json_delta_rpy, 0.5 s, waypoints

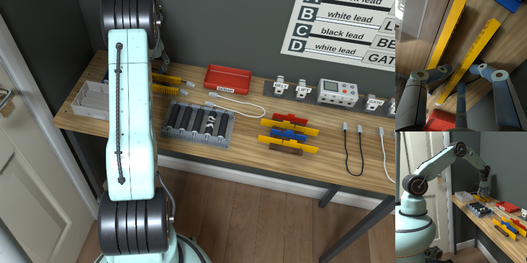R 586 -36 833, -2 -1 -100, 94 -33 -2, 39, tips 0 -28 147, 23 14 147, -23 14 146. Base. Camera -276 -68 1612, 60 -10 -80, -12 -99 3

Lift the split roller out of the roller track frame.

{"arm": {"position": {"x": -27.9, "y": -20.2, "z": 49.1}, "rotation": {"roll": 0.0, "pitch": -0.2, "yaw": 15.6}, "thumb": {"thumb_x": 0.0, "thumb_y": 0.1, "thumb_z": 0.0}, "index": {"index_x": 0.9, "index_y": 0.2, "index_z": 0.2}, "middle": {"middle_x": -0.9, "middle_y": 0.2, "middle_z": 0.2}}, "base": {"forward": -0.2, "left": 0.0, "turn_left": 0.0}}
